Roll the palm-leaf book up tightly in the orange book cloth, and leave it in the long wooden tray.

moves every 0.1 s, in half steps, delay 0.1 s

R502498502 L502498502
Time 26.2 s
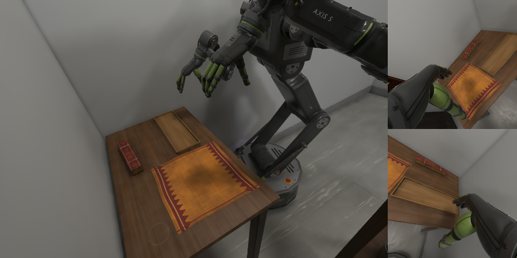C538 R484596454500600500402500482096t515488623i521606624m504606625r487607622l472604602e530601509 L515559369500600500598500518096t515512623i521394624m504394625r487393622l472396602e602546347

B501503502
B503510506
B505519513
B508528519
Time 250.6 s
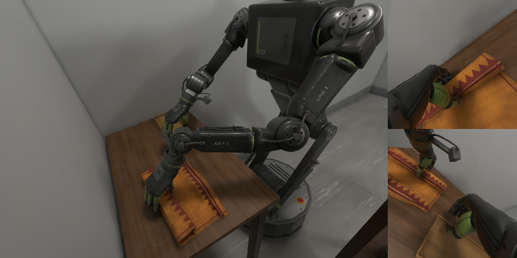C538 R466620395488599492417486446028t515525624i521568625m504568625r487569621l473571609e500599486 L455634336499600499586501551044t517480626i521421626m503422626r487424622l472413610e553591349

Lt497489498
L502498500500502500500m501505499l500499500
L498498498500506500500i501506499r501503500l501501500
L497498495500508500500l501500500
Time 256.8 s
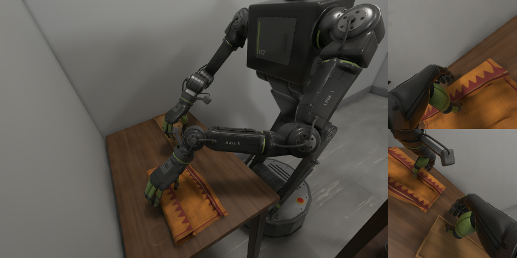C538 R466620395488599493417486446028t515525624i521568625m504568625r487569621l473571609e500599485 L457632337488599492587514548066t515494624i521413626m504413625r488412621l473411609e560596347

L495504497513498476500
L494506499513500478500
L496504497509498484500
L500502498507498487500
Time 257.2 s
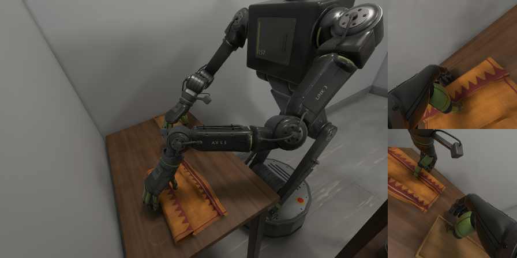C538 R466620395488599493417486446028t515525624i521568625m504568625r487569621l473571609e500599485 L455633337506600503587493549066t515494624i521413626m504413625r488412621l473411609e551589349

L502502500506500491500
hold
hold
hold
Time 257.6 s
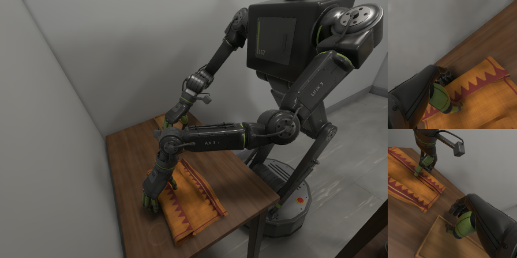C538 R466620395488599492417486446028t515525624i521568625m504568625r487569621l473571609e500599486 L455634336513599508586485549066t515494624i521413626m504413625r488412621l473411609e547585350

Lt500487500i500511500m500512500r500512500l500510500
hold
Lt500488500i500510500m500512500r500512500l500509499
Lt500497500i500500499m501500500r500504500l500504499
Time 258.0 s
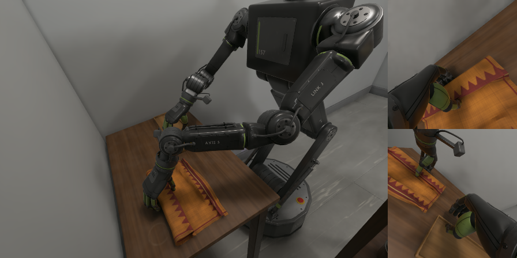C538 R466620395488599492417486446028t515525624i521568625m504568625r487569621l473571609e500599486 L455634336513599507586485549047t515485625i521422626m504423625r488422621l473421610e547585350

Lt500492499i500502499m500501499r500504500l500504500
Lt500487498i500505499m500503499
Lt500486498
Li500506500
Lm500505500r500504500l500501500
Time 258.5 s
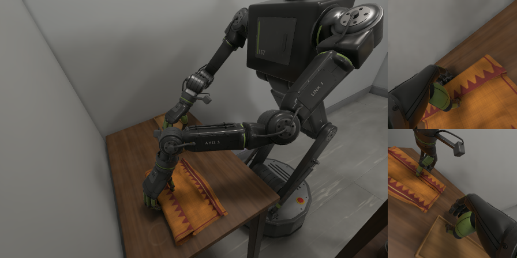C538 R466620395488599492417486446028t515525624i521568625m504568625r487569621l473571609e500599486 L455634336513599507586485549045t516483625i521423625m504423625r488424622l473425609e547585350

Li500507499m500505499
Lt500486498r500505500l500501500
Ll500501500
hold
Lr500503499
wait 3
Lr500502500
hold
L500498498
hold
